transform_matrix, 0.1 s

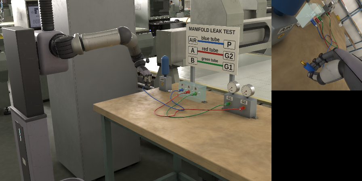R 532 -191 55, -2 0 -100, -6 -100 0, 7, tips 11 27 104, 20 47 105, 6 47 105, -9 37 47. Base. Camera -590 -1629 569, 56 78 -29, 80 -59 -4
matrix: 0.998 -0.062 -0.020 0.532 -0.062 -0.998 0.001 -0.191 -0.020 0.000 -1.000 0.055; gripper: 0.007; thumb: 0.011 0.027 0.104; index: 0.020 0.047 0.105; middle: 0.006 0.047 0.105; ring: -0.009 0.037 0.047
base: 0.000 0.000 0.000

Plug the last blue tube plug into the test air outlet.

matrix: 0.998 -0.059 -0.014 0.537 -0.059 -0.998 0.002 -0.192 -0.014 -0.001 -1.000 0.055; gripper: 0.000; thumb: 0.016 0.045 0.098; index: 0.018 0.039 0.102; middle: 0.005 0.037 0.100
